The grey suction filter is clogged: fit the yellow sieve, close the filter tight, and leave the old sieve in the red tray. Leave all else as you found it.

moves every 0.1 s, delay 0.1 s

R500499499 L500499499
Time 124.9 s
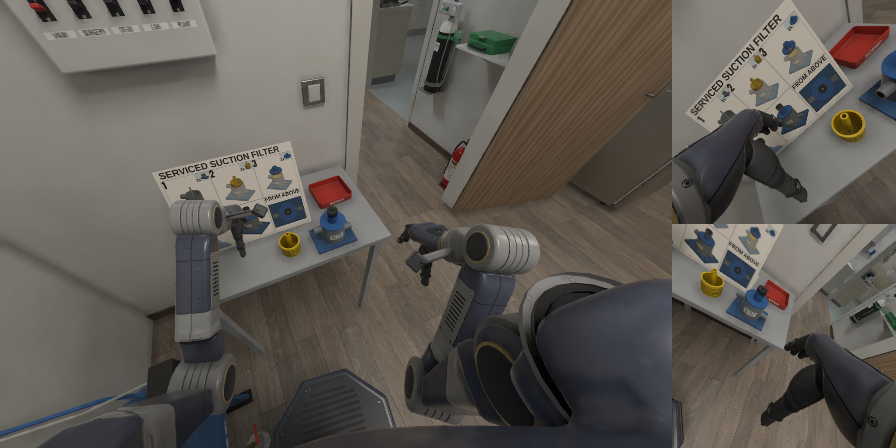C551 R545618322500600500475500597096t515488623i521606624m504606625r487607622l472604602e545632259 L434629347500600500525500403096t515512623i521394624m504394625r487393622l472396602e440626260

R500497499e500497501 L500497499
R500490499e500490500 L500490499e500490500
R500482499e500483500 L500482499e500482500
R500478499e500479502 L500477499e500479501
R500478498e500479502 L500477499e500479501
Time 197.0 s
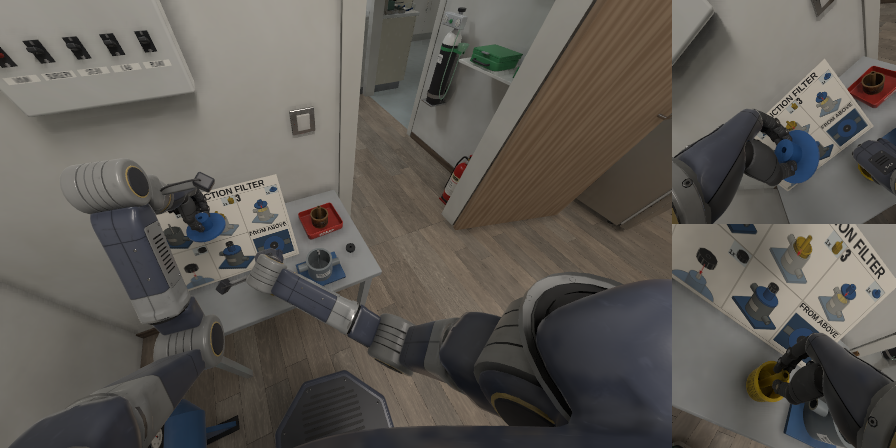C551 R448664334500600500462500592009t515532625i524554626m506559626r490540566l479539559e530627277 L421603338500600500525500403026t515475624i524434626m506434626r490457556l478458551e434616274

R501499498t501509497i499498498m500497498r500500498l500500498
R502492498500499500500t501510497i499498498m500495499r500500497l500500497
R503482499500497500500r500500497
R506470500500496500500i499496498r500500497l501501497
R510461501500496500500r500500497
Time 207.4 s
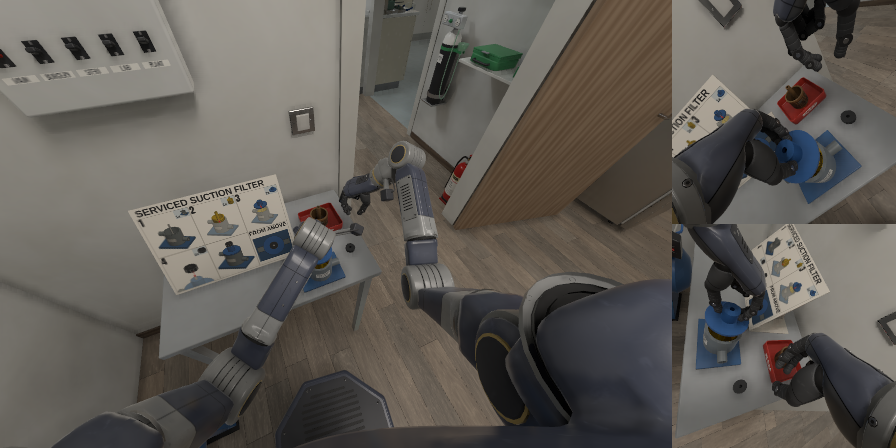C552 R514635375500600500404500527018t515530624i524564626m506563625r490540566l479539559e548616303 L485646347500600501525501403026t516475625i524434626m507435625r490457556l478458551e452626259

L499506499
L499502499
hold
hold
Lt501484496
hold
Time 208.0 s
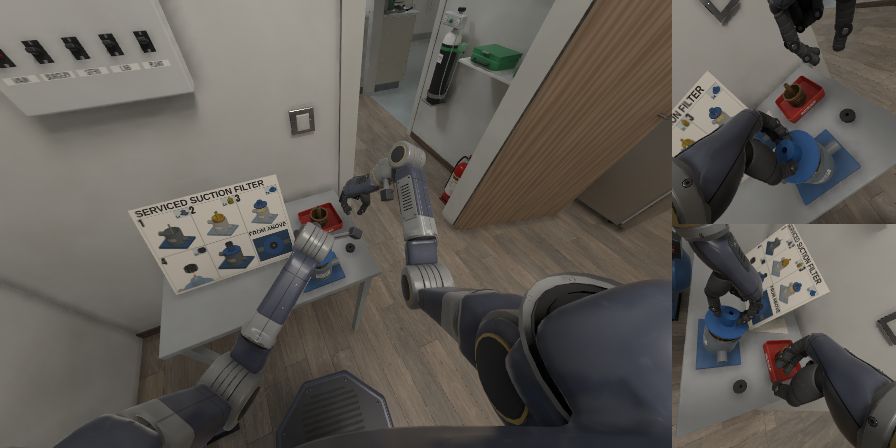C552 R514635375500600500404500527018t515530624i524564626m506563625r490540566l479539559e548616303 L485648347501600502525501403026t516475625i524434626m507435625r490457556l478458551e452626259

L500500498
L500501498
L500503498t501489498i498508498m500503499
L500504499
L500504499
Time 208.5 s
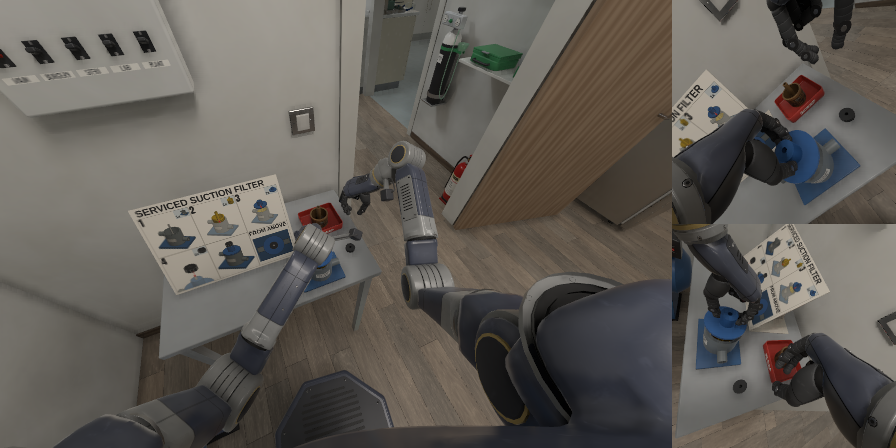C551 R514635375500600500404500527018t515530624i524564626m506563625r490540566l479539559e548616303 L485650347501600502525501403027t515476625i524434626m506435625r490457556l478458551e451626258

L499503499
L499504499
L499503499
L499501498
hold
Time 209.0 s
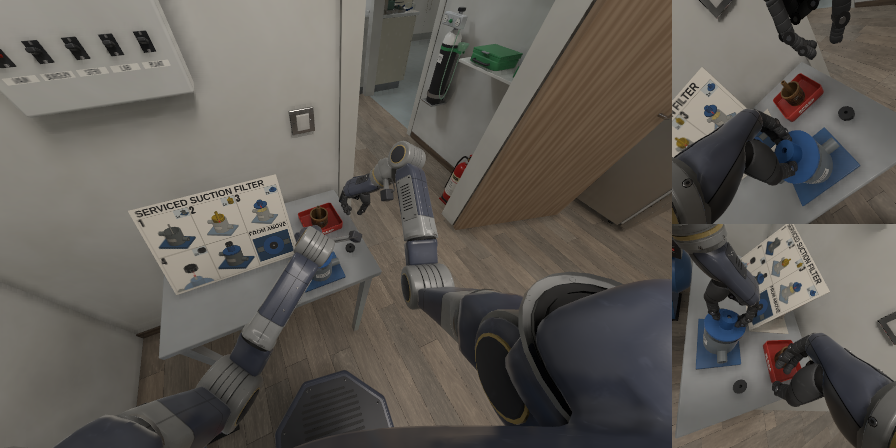C552 R514635375500600500404500527018t515530624i524564626m506563625r490540566l479539559e548616303 L485652347501600502525501403027t515476625i524434626m506435625r490457556l478458551e451627257

hold
hold
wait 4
L501503498
L501507498
L501508498
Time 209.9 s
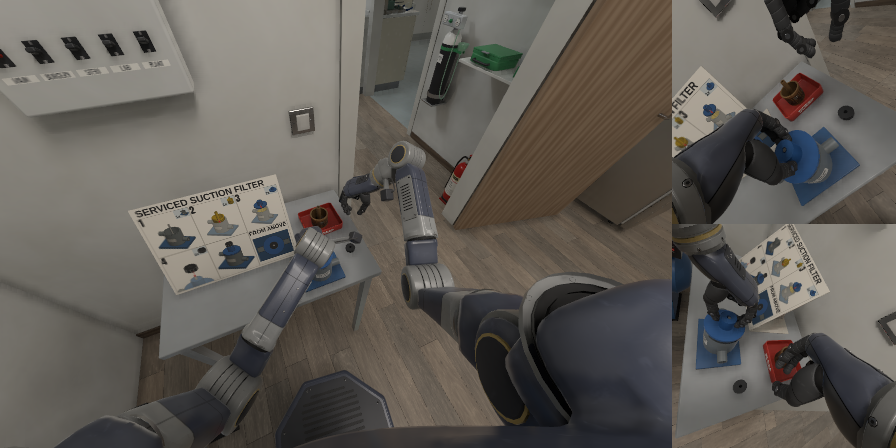C552 R514635375500600500404500527018t515530624i524564626m506563625r490540566l479539559e548616303 L485653347501600502525501403027t515475625i524433626m506434626r490457556l478458551e451627257

L501505498500499500500t501487497i499509498m500505498
L500503497500493500500t502486496i499510497
L500502497500487500500t502485496i498511497m500507497
L500502498500485500500
L501501498500485500500
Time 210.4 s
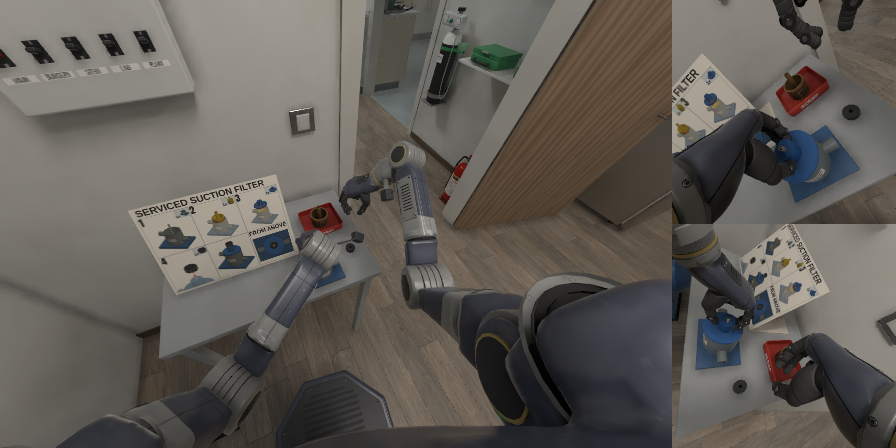C552 R514635375500600500404500527018t515530624i524564626m506563625r490540566l479539559e548616303 L485656347500600502540501408026t515474624i524433626m506434625r490457556l478458551e453626258

L501500498500491500500
hold
hold
Rt500496500i500504499m501504500 Lt503490498i498509498m500506498
Rt500488500i500512499m501513500 L499500498500499499500t501497499i499503499m500502499
Rt500488500i500512500m500512500 Lt500501500i500499500m500499500
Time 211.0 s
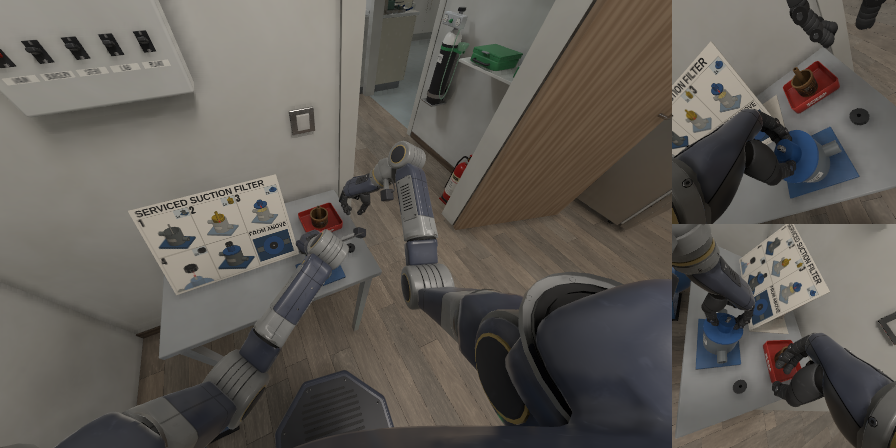C552 R514635375500600500404500527023t515528624i524566625m506566625r490540566l479539559e548616303 L485656347500600502547501412026t514474624i524433626m506433625r490457556l478458551e454626259

L500498498500500500500t500502500i500498500m500498500
L500491499500501500500t500503500i500497500m500497500
L500482499500502500500t500504500i500496500m500496500
L499473499500502500500t501506500i499492499m500492499r500502504l500502504
R500501498 L495468499500503500500i499494499m500494500r500501504l500501503
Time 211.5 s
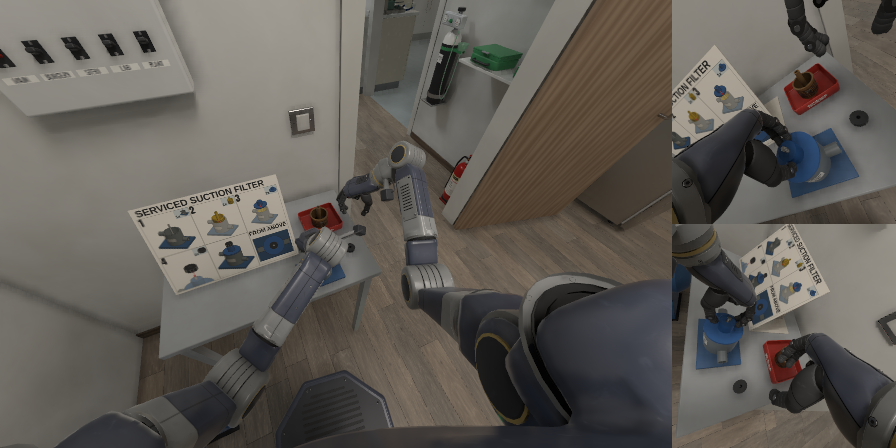C552 R514635375500600500404500527044t515517624i524576626m506576625r490540566l479539559e548616303 L485651347501600502546501411036t514479624i524428626m506428625r490457556l478458551e455625261

R500508497500503500500 L484466497500503500500r500500505l501502505
R499518497500505500500 L472467494499503500500i501500500r500501505l501501503
R497531496500508500500 L464470493499503500500i500501500r500501505
R497542495500510499500 L458473493500503501500r500501503l500500502
R497548493500511499500 L455476492500503501500r500500502
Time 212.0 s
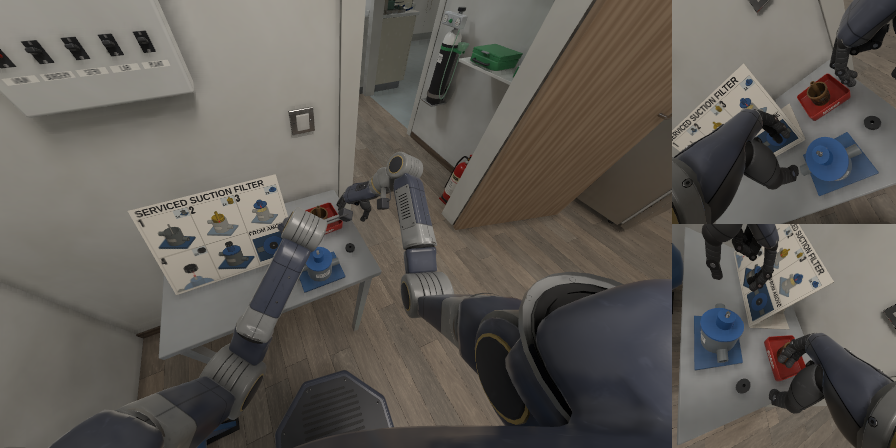C551 R513646374500600499407500536044t515517624i524576626m506576625r490540566l479539559e547621295 L472633345501600501541501409044t515482624i524424625m506423625r490459564l479461556e451625261

R498549492501511500500 L454480492500503500500l500500502
R498543493501511500500 L455483493500503500500
R498534495501511500500 L455485493500503500500l501500501
R500524498501509500500 L454486492499503500500l501500501
R502516499500507500500 L453487492499503500500e484498503
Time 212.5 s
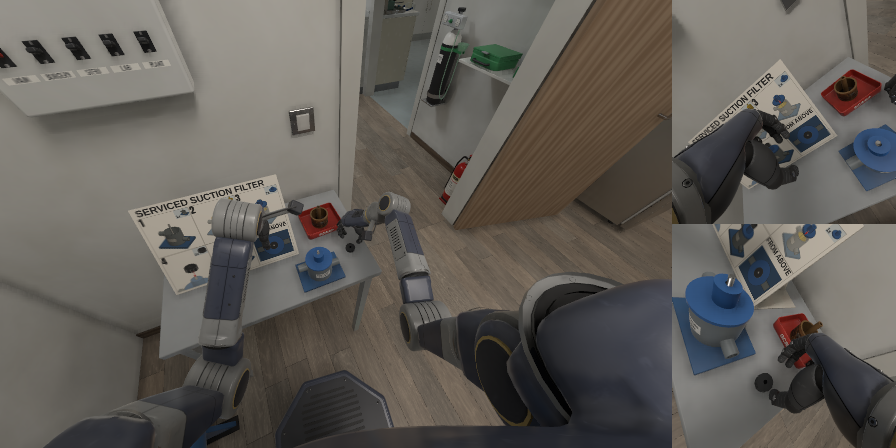C551 R513669371500600500416500554044t515517624i524576626m506576625r490540566l479539559e546627284 L447623341501600501535501406044t515482624i523424625m506423625r490459566l479461559e444625261

R501507499 L452487492500503501500
L452487493500503501500
L455489493500503500500
L457493492500503500500
L463497492500503500500
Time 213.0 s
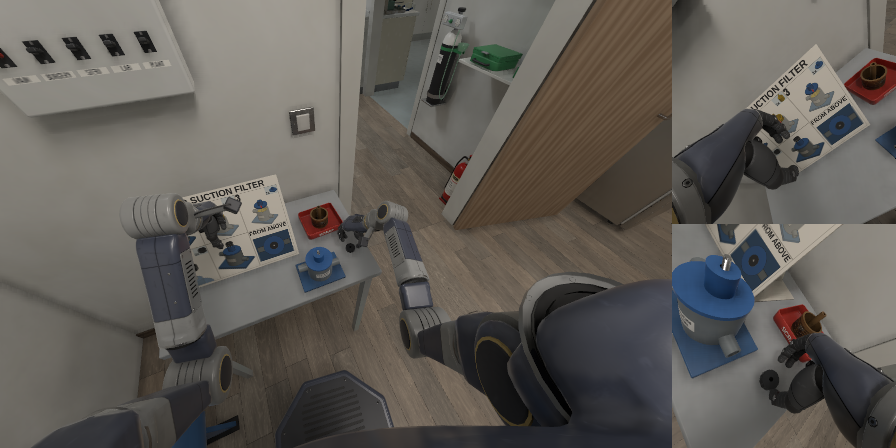C551 R513672371500600500419500558044t515517624i524576626m506576625r490540566l479539559e546627283 L421617337500600500529500404044t515482624i523424625m506423625r490459566l479461559e436624263

L471502492500503500500
L480505494
L488507496500501501500
L495505497
L499501498500501500500
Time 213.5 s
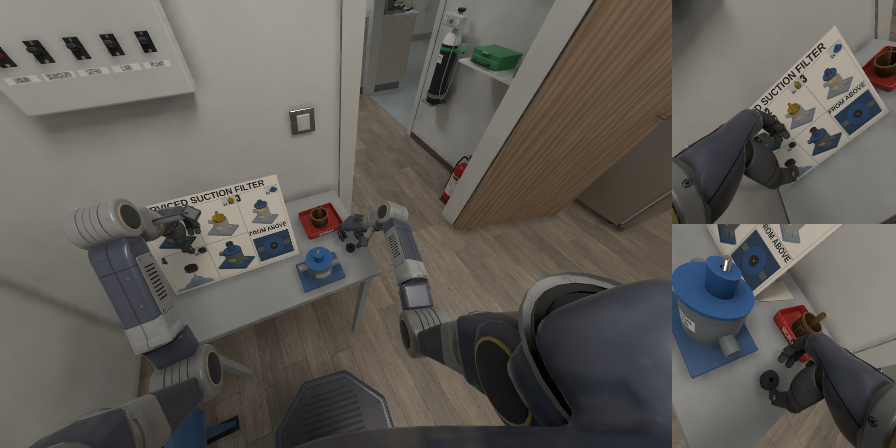C551 R513672371500600500419500558044t515517624i524576626m506576625r490540566l479539559e546627283 L408619335500600500525500403044t515482624i523424625m506423625r490459566l479461559e434624261

hold
hold
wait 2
L501499500
R501500499 L502499500
hold
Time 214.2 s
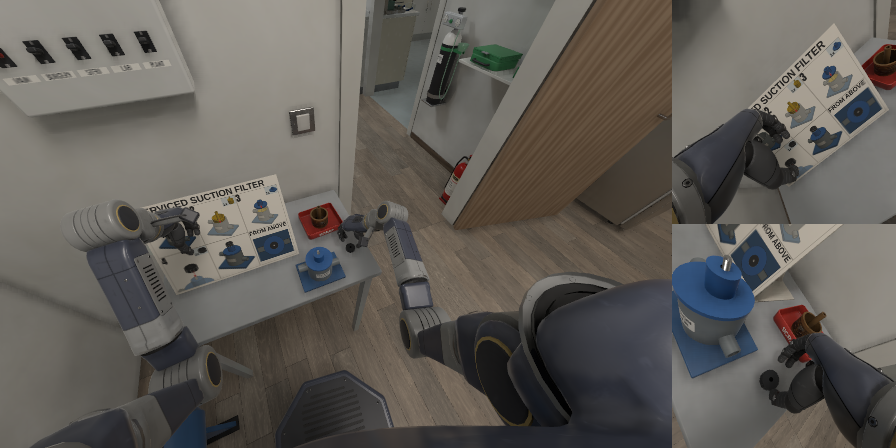C551 R513672371500600500419500558044t515517624i524576626m506576625r490540566l479539559e546627283 L409619335500600500524500403044t515482624i523424625m506423625r490459566l479461559e433624261

hold
hold
R500505499t500503500i500498500m500499500
R499511499t501508499i499496499m500497499r500500499l500501499
R500515499t500503500i500498500m500499500r501500500l500501500
R501517499t500499500r500500501l500500501
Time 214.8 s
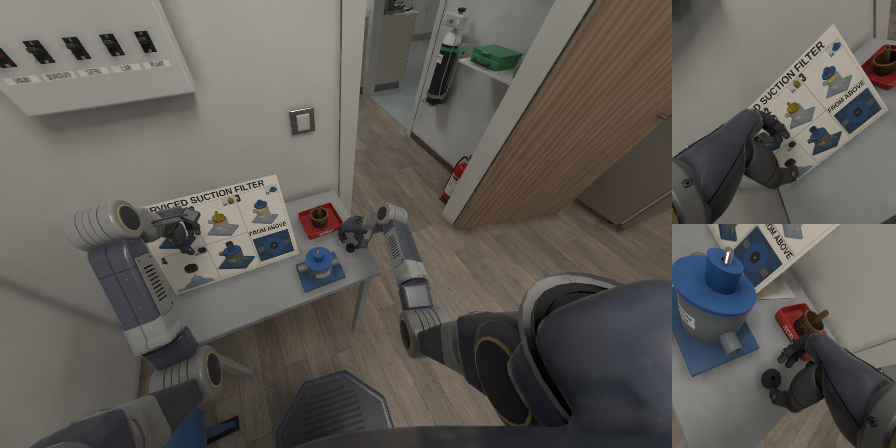C551 R513676371500600500419500558037t515522624i523573625m506574625r490540565l479539559e546627283 L409619335500600500524500403044t515482624i523424625m506423625r490459566l479461559e433624261

R501514500r500500501
R501510500
hold
hold
R500499499
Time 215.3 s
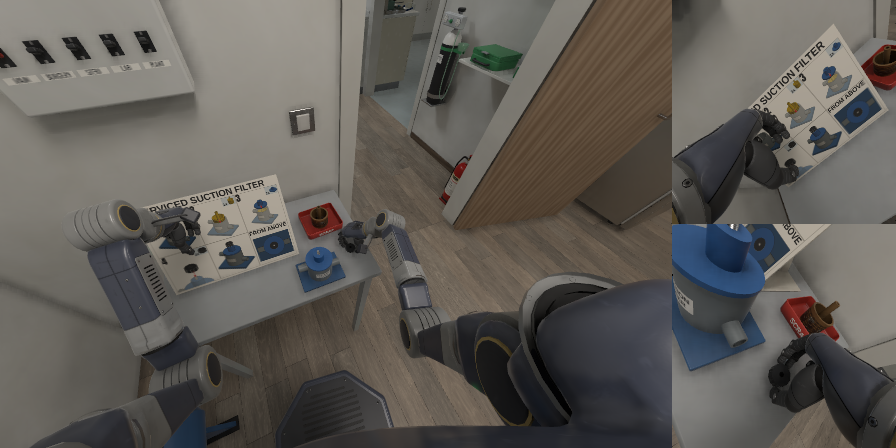C551 R513681371500600500419500558040t515520624i524574626m506575625r490540566l478539560e546627283 L409619335500600500525500403044t515482624i523424625m506423625r490459566l479461559e433624261

hold
Rt500504500i500495500m500496500
Ri500494500m500495500
R500499498t500504500i500494500m500495500
Rt500504500i500494500m500495500
Rt500499500i500499499m500495500
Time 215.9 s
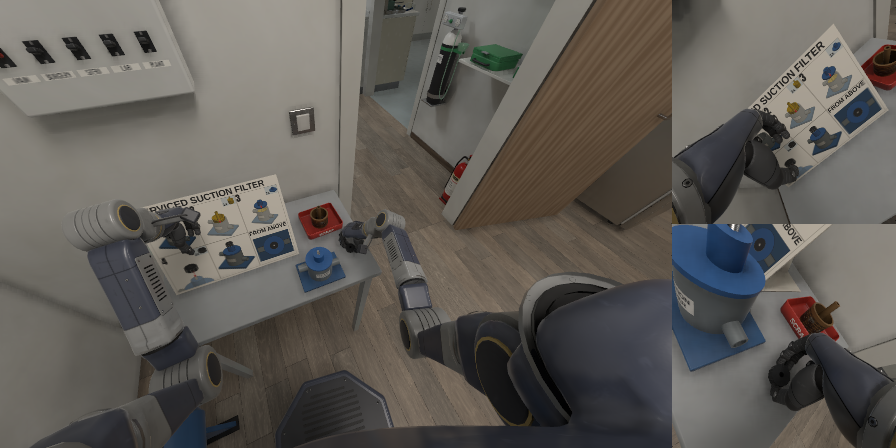C551 R513681371500600500419500558031t515523624i524569626m506569625r490540566l478539560e546627282 L409619335500600500525500403044t515482624i523424625m506423625r490459566l479461559e433624261

Rm500495500
Rm500495500
Rt501508499i499495500m500499499r500500499l500500499
R500499499500499500500t501514497i499493499m500498498r500500497l501500497
R500496499500492500500t500510499i499495500m500499499
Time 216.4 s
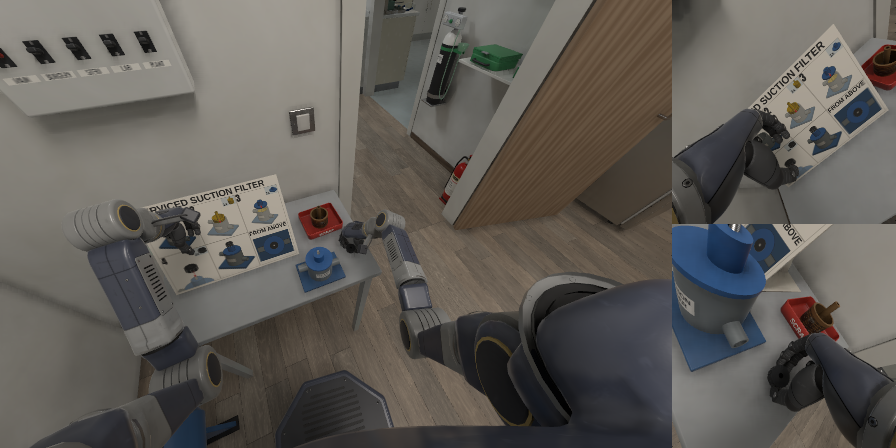C551 R513681371500600500418500558029t515523624i524567626m506566625r490540565l479539558e546627283 L409619335500600500525500403044t515482624i523424625m506423625r490459566l479461559e433624261

R499491500500485500500t500510498i499494499m500497499r500500497l501501497
R499487500501483500500t501511498i499493498m500496499r500500497l501501497
R499483498500482500500t501512497m500495498r500500497
R497479497500482500500i499492498r500500497l500500498
R496477495500482500500t501513497m500495498r500500497l500500498
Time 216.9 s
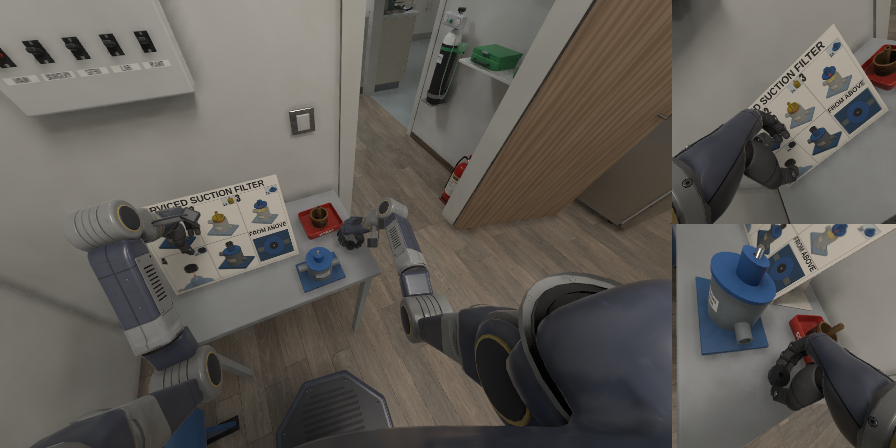C551 R512674371500600500404500529028t515524624i524567625m506566625r490540560l479540554e547624290 L409619335500600500525500403044t515482624i523424625m506423625r490459566l479461559e433624261

R494475493500482500500l500500498
R491473493500482500500t502515497i499491498r500501498l500501498
R490473492499482500500t502516496i499490497m500494498
R491474491499482500500t502517496r500501499
R489476489500482500500r499501499l500501499
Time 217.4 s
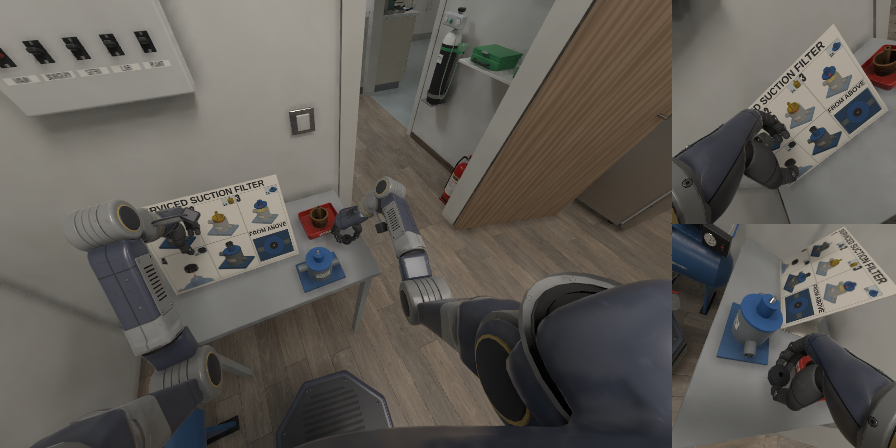C551 R508660367501600500400501494027t515524624i524567625m506565625r490541557l479541552e547619298 L409619335500600500525500403044t515482624i523424625m506423625r490459566l479461559e433624261

R487478487500482500500
R485480486499482500500
R484481486499482500500r500501499
R484482485500482500500
R485484485500482500500
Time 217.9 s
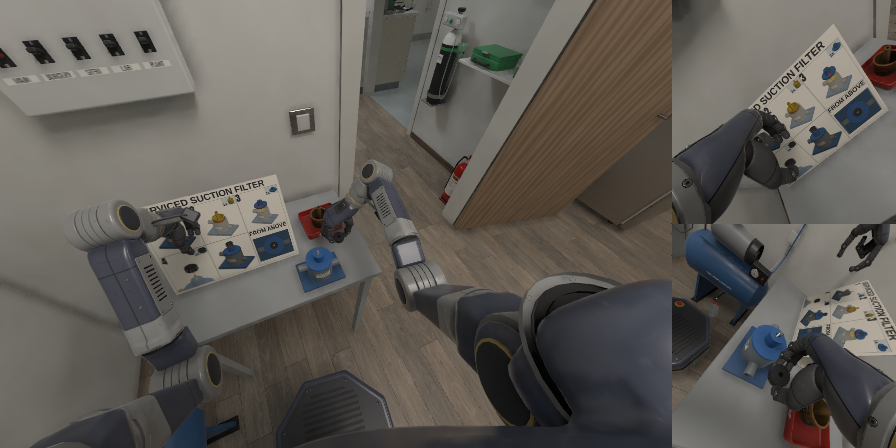C551 R499649360501600501409501460027t515524624i524567625m506566625r490542556l478542551e544615304 L409619335500600500525500403044t515482624i523424625m506423625r490459566l479461559e433624261

R484485485499482500500
R483487484499483500500
R482489484500483501500
R484491484500482501500
R486495485500482500500
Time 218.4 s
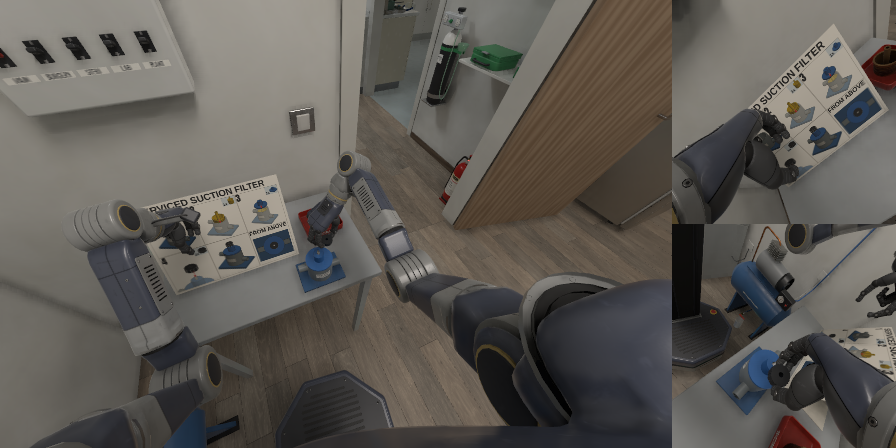C551 R490642351500600500428500431027t515524624i525567625m506566625r490542556l478542551e539611308 L409619335500600500525500403044t515482624i523424625m506423625r490459566l479461559e434624261

R487498487500482500500
R490502491500482500500
R494505494499482500500
R497505496500482500500
R500504498500484500500e497488510
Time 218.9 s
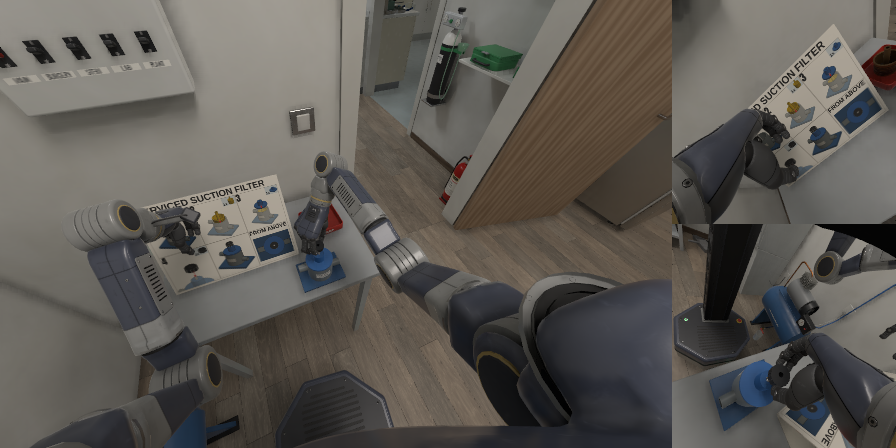C552 R485644347500600500456500410027t515524624i525567625m506566625r490542556l478542551e534606311 L409619335500600500525500403044t515482624i523424625m506423625r490459566l479461559e434624261

R501502498500490500500e500492508
R502500499
hold
hold
hold
hold
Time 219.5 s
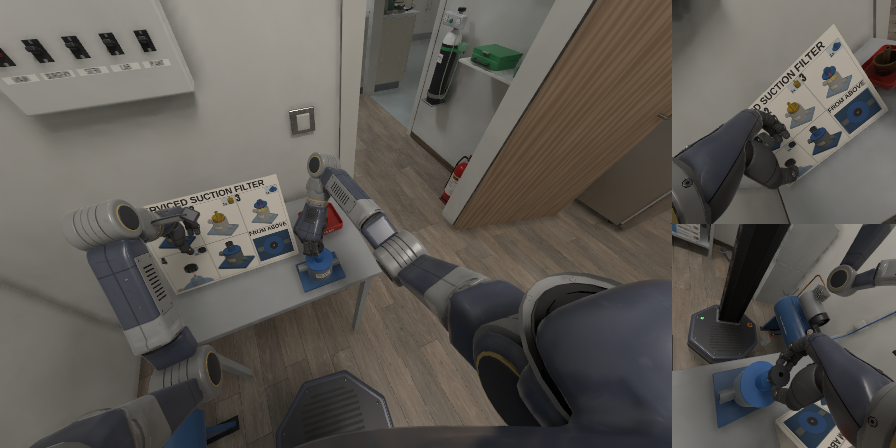C551 R485644347500600500464500407027t515524624i525567625m506566625r490542556l478542551e534604313 L409619335500600500525500403044t515482624i523424625m506423625r490459566l479461559e433624261

R501501499
R501502500
R501503500t503517496i498489497r500501500
R501503499
R500503498
R500502498
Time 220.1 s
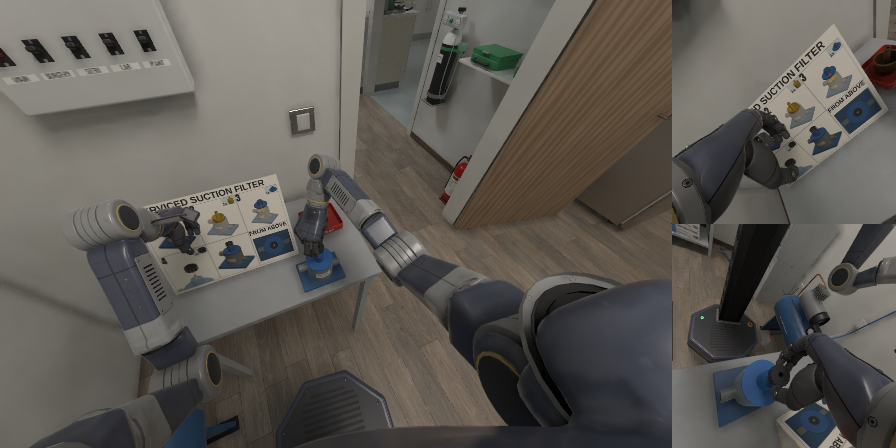C552 R485646347500600500464500407027t515524624i524567625m506565625r490543556l478542551e534604313 L409619335500600500525500403044t515482624i523424625m506423625r490459566l479461559e433624261

R500502498
R500503499
R500504499
R501504499
hold
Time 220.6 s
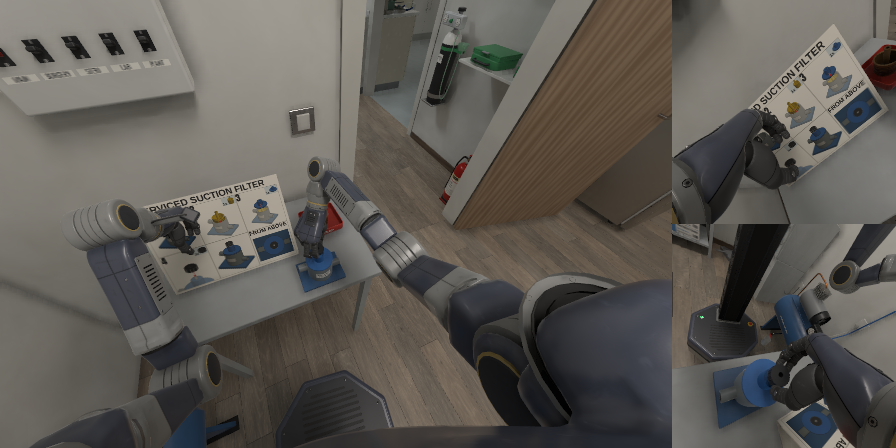C551 R485648347500600500464500407027t515524624i524567625m506565625r490543556l478542551e534605313 L409619335500600500525500403044t515482624i523424625m506423625r490459566l479461559e433624261

R501500499
hold
hold
hold
R501499500500522500500t502518496
R501499500500544500500t502519495i498488496m499494498
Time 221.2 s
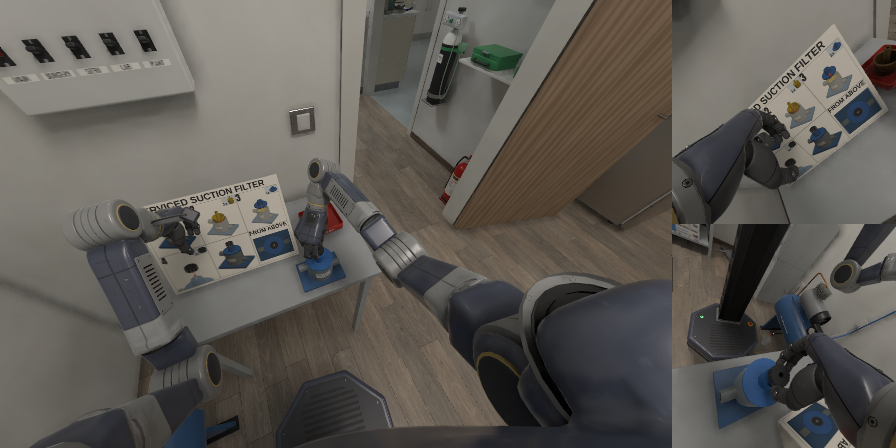C552 R485648347501600500452500412027t515524624i524567625m506565625r490543556l478542551e536607311 L409619335500600500525500403044t515482624i523424625m506423625r490459566l479461559e434624261

R502499500501551500500
R502500500501552500500
R501499500500552500500
R501499500500551500500
R501500500500551500500
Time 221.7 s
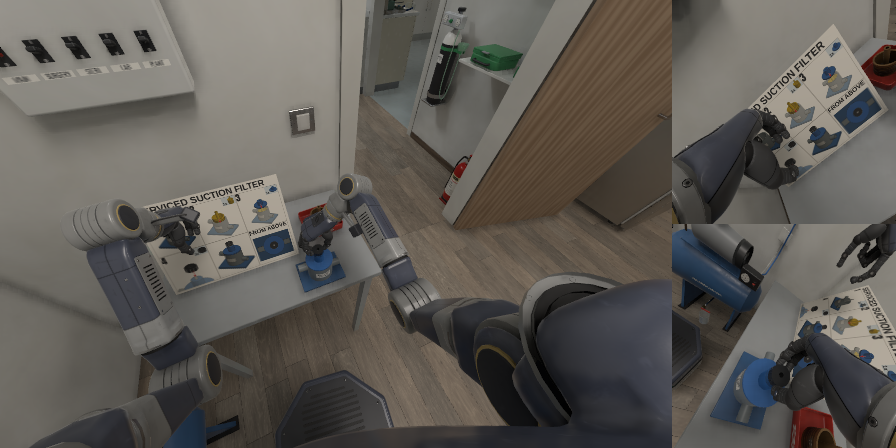C551 R485648348501600500400501492027t514524624i524567625m505565625r490543556l478542551e543624290 L409619335500600500524500403044t515482624i523424625m506423625r490459566l479461559e433624262

R502499500501552500500
R501500499501552500500
R501500499500551500500
R501500498500551500500
R501500498500551500500
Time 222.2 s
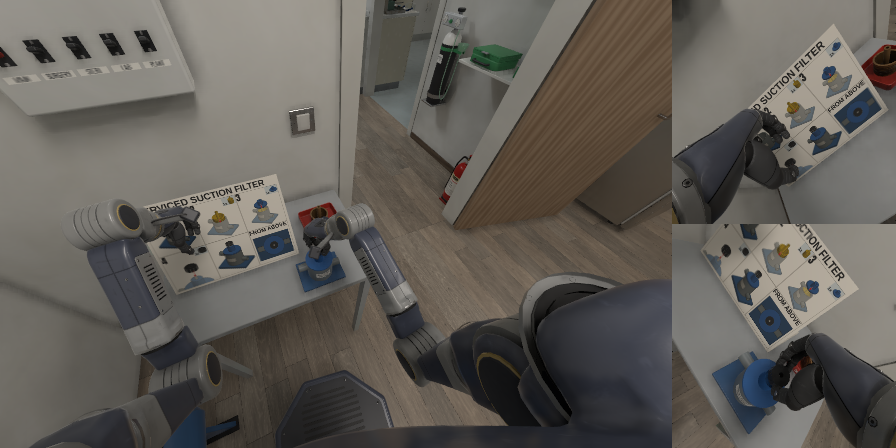C551 R486648348500600500439500580027t514524624i524567625m505565625r490543556l478542551e543630272 L409619335500600500525500403044t515482624i523424625m506423625r490459566l479461559e433624262

R501500498500551500500
R500500498500552499500
R500500498500552499500
R500500499500552499500
R499500499499552500500t505519495
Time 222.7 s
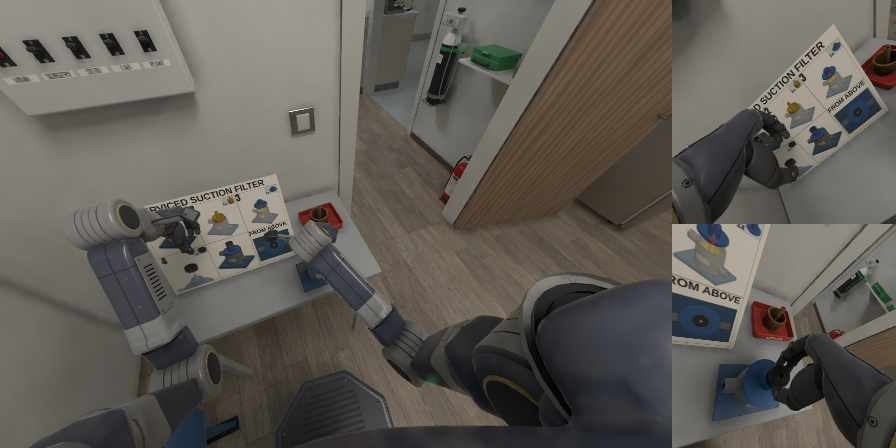C551 R486648348500600500533500594027t514524624i524566625m505565625r490543556l478542551e534628277 L409619335500600500525500403044t515482624i523424625m506423625r490459566l479461559e433624262

R500500499499550500500
R500499499499541499500
R499499499499532499500
R499499500499527500500e475485509
R500499500499524500500e469486498
